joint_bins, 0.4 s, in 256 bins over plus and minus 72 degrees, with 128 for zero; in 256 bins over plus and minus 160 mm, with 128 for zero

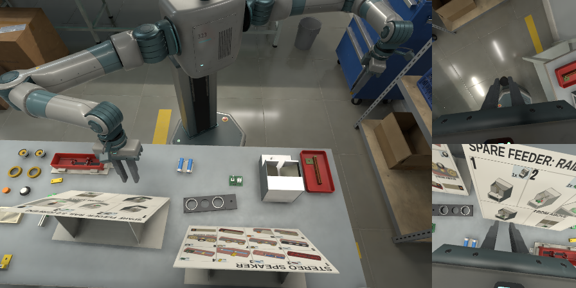R joints 96 92 -88 134 -99 91 -106, 419 -502 192, 22 -13 -97, -54 -84 -1, 30. L joints 81 77 -72 109 91 -99 73, 500 499 190, 0 0 -100, 66 -75 0, 24. Torso joints 668. Base. Camera 823 -392 919, -45 25 -86, 50 87 0

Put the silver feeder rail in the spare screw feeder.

133 148 125 121 129 125 102 59 127 128 129 128 128 128 128 30 127 128 128 128
